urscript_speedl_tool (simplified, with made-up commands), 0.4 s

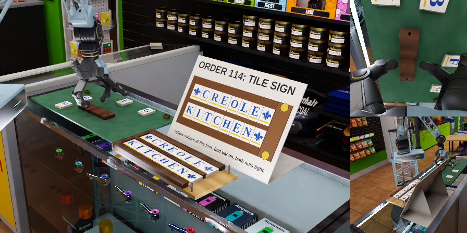R -301 631 1627, 3 100 2, 70 -3 72, 52, tips 0 -38 161, 30 124 157, 0 36 163, -30 123 159. Camera 678, 0 39 92, 100 -1 0

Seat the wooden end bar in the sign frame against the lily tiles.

speedl(in_tool([0.002, -0.002, 0.009, 0.00, 0.00, -0.01]), a=5)
rq_move(168)
set_thumb([0.000, 0.000, 0.000])
set_index([0.000, 0.000, 0.000])
set_middle([0.000, 0.000, 0.000])
set_ring([0.000, 0.000, 0.000])
